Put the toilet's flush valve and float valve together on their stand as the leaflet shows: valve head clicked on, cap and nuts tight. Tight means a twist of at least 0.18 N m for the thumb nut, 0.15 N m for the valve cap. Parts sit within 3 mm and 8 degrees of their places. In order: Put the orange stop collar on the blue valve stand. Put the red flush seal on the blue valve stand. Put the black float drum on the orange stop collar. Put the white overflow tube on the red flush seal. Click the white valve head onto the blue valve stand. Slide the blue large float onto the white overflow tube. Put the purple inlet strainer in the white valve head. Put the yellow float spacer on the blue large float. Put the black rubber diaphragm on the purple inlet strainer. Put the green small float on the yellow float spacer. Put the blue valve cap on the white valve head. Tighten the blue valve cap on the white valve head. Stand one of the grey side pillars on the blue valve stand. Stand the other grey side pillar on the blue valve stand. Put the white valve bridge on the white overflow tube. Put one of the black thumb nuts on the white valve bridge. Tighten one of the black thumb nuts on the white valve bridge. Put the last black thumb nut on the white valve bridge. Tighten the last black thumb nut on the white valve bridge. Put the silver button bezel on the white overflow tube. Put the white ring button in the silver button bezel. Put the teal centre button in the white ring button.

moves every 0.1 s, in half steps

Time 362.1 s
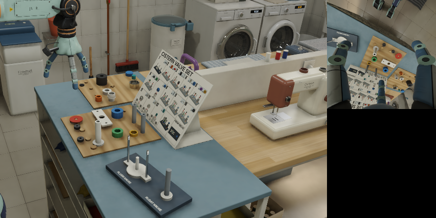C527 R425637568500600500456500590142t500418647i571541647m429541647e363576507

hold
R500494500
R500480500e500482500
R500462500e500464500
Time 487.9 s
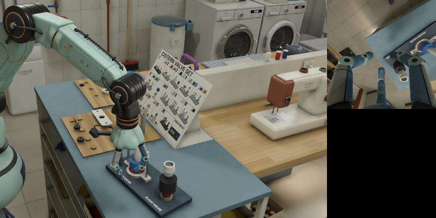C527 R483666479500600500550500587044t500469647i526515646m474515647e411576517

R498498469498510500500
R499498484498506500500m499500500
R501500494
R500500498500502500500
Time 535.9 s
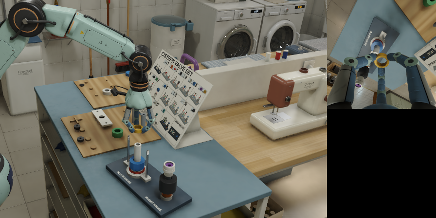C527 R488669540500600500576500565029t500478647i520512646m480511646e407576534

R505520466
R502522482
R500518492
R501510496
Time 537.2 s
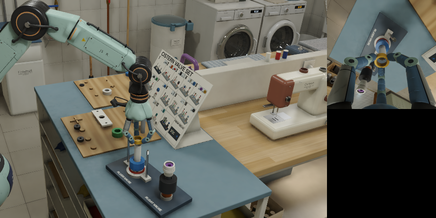C527 R488676535500600499576501565029t500478647i520512646m480511646e409578533

R502508502t500512495i487492495m513491494
R500508500
R500508498
R500508498
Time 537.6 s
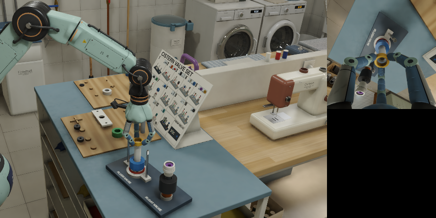C527 R489678535500600499576501565029t500478647i520512647m480511646e410579533

R500508500
R500508500
R500508500
R500508500
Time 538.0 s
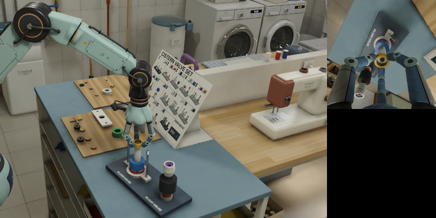C527 R489680535500600499576501565029t500478647i520512647m480511646e411579533

R502508502
R502508502
R500510500
R500510498
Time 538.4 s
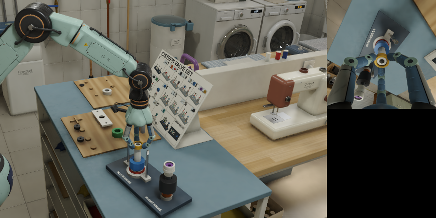C527 R489682535500600499576501565029t500478647i520512647m480511646e411580533

R500508500
hold
R500500500
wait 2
R500504500
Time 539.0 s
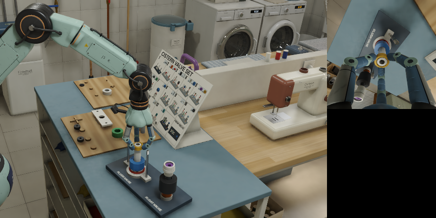C527 R489682535500600499576501565029t500478647i520512647m480511646e412580533

R498510500
R498516500
R500522502
R500528502
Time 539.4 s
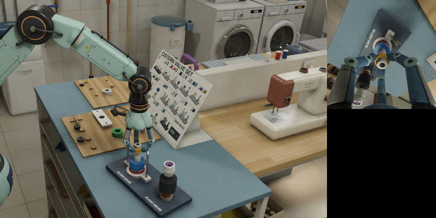C527 R489686535500600499576501565029t500478647i520512647m480511646e413581533

R500532502
R500532500
R498530498
R498524498
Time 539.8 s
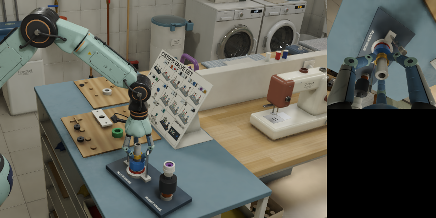C527 R488693535500600499576501565029t500478647i520512647m480511646e415584533

R500518500
R500512500
R500508500t500509496i490494495m510493496
Rt500503499i497498499m503497499
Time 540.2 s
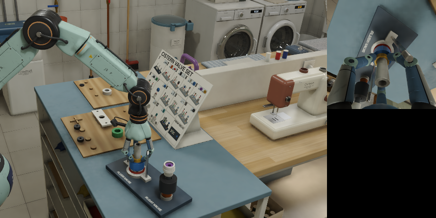C527 R488696535500600499576501565030t500478647i520512647m480512647e416585533

Rt500499500i501501500m499500500
Rt500497500i503502500m497502500
Rt500495500i504502500m496502500
Rt500494500i505503500m495503500
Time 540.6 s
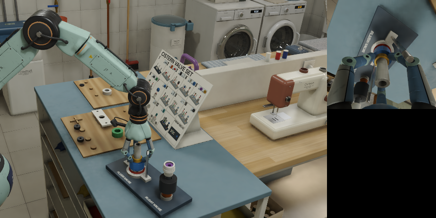C527 R488696535500600499576501565037t500473647i522513647m476513647e417585533

Rt500496500i505502500m496503500
Rt500499500i504502500m497502500
Ri503501500m500500499
Ri501500500m501499500
Ri499499500
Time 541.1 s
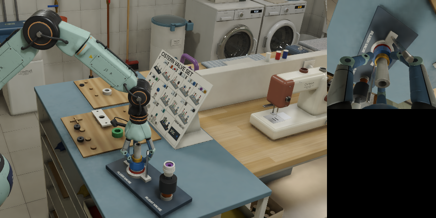C527 R488696535500600499576501565043t500471647i527515647m474515647e417585533

Ri498499500
Rm501500500
hold
R500492500
R500482500
R500470500
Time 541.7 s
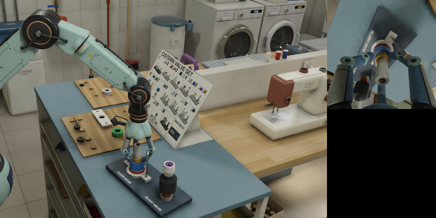C527 R488694535500600499576501565042t500471647i525515647m475515647e416584533

R500458500
R498444500
R498438500
R500440500
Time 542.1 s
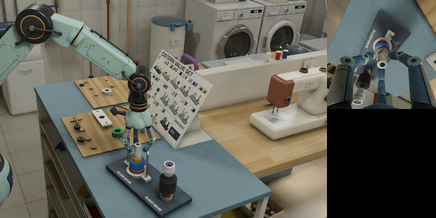C527 R488682535500600499576500565042t500471647i525515647m475515647e411580533

R500452500
R502460500
R502468498
R502480498
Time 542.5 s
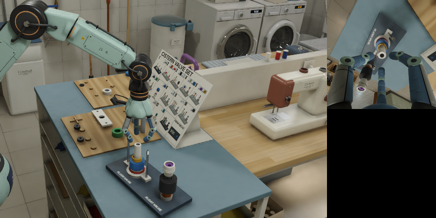C527 R488673535500600499576501565042t500471647i525515647m475515647e408577533

R500490500
hold
hold
hold
B500502500
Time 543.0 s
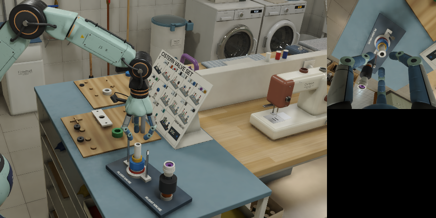C527 R488672535500600499576501565042t500471647i525515647m475515647e408577533

B501506500
B502512500
B503518500
B504523500
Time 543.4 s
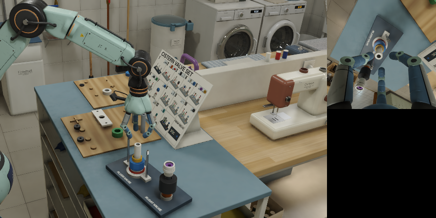C527 R487672539500600499576501565042t500471647i525515647m475515647e407577538

B505528500
B506531500
B506533500
B506535500
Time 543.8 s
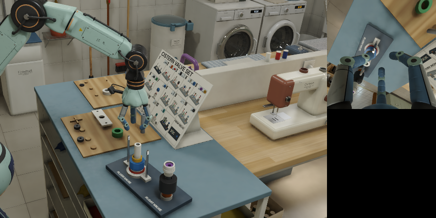C527 R484672552500600499576501565042t500471647i525515647m475515647e403577551

B506534500
B506533500
B505532499
B504528499
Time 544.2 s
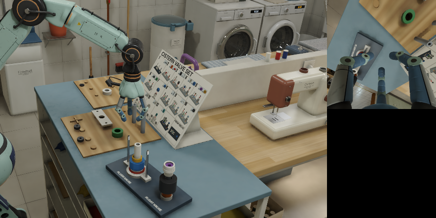C527 R480672567500600499576501564042t500471647i525515647m475515647e399577565

B504523500
B503517500
B502512500
B501506500
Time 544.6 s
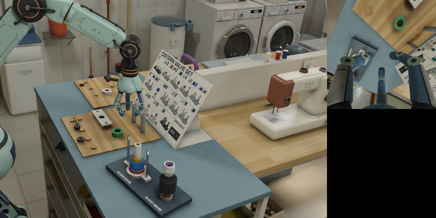C527 R478672575500600499577501564042t500471647i525515647m475515647e397577573

hold
hold
hold
hold
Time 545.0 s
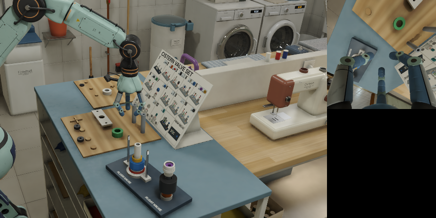C527 R477672575500600499577501564042t500471647i525515647m475515647e397577573

hold
R496500507
R491498515500498500500
R484500527
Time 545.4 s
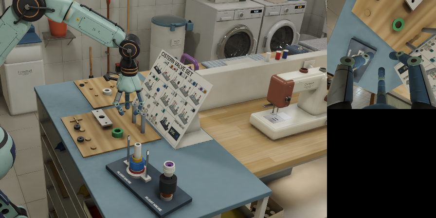C527 R477672577500600499576501565042t500471647i525515647m475515647e396577574

R479502543500496500500
R471504555502494500500
R461504564502494500500
R457504571500494500500
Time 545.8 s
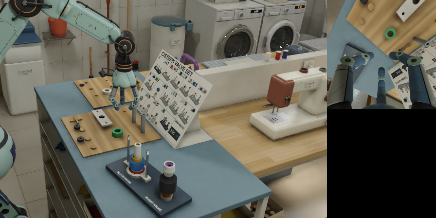C527 R470673588500600500574500568042t500471647i525515647m475515647e392574578

R458502579500492500500
R455500585500492500500
R455500583500494500500
R455506585502494500500
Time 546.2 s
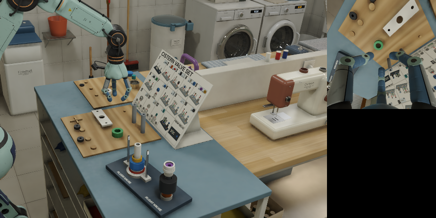C527 R461673606501600499570500571042t500471647i525515647m475515647e386571584

R456512589502494502500
R456516589502494502500
R454518589502494500500
R453516584
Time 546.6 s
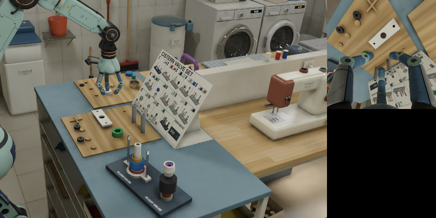C527 R453676623500600499567501574042t500471647i525515647m475515647e384572591

R453514580500496500500
R458516579500496500500
R459518582502496500500
R457520583502496500500
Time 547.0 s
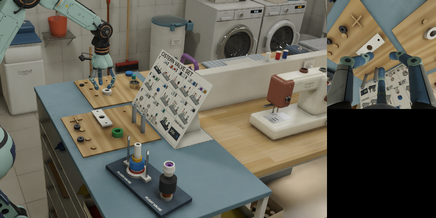C527 R442680644501600499565500576042t500471647i525515647m475515647e382573598

R455520583502496500500
R455516581502494500500
R457514583
R456512587502496500500
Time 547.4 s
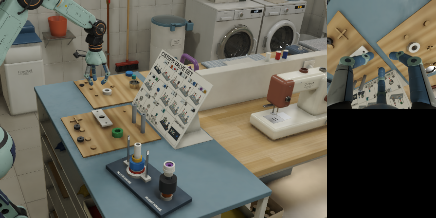C527 R433683662501600499562500578042t500471647i525515647m475515647e381577607

R454512587502496502500
R452512586500496502500
R450514588500496500500
R451518582502496500500
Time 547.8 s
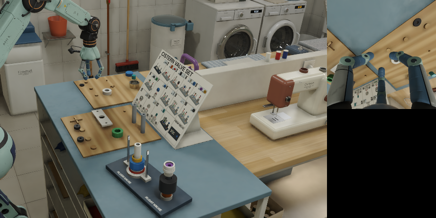C527 R424686679500600499560501580042t500471647i525515647m475515647e380583619

R454520578502496500500
R453520580502494500500
R453520580
R461526574502496500500
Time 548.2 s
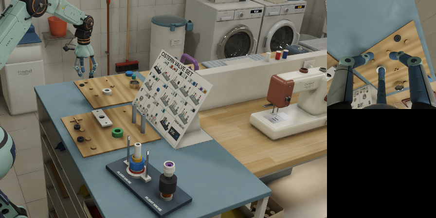C527 R412690699500600499557501582042t500471647i525515647m475515647e377591629

R470532559
R476534546
R483534535
R487532526
